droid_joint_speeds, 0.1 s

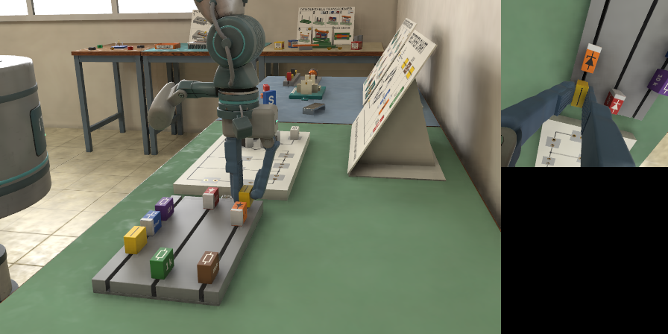R joints 37 56 99 0 25 -95, 478 -333 45, 0 0 -100, -84 54 0, 17. Torso joints 280. Base. Camera 221 -1076 356, 33 89 -32, 94 -35 -2

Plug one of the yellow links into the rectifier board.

[0.00, -0.18, 0.06, 0.00, 0.11, 0.00, 1.00, 0.000, 0.000, 0.000, 0.00]
